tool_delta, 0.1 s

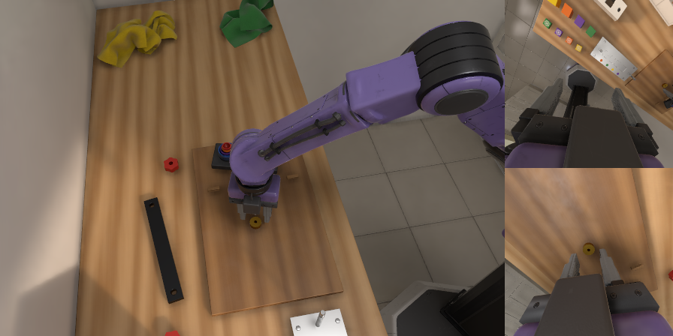R -11 785 425, 0 100 0, -99 0 14, 40. L 204 502 -16, 0 100 0, -59 0 81, 94. Base. Camera 848, -2 82 57, 100 2 0

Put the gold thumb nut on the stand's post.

R501500506500500500500 L500500500 B500500500
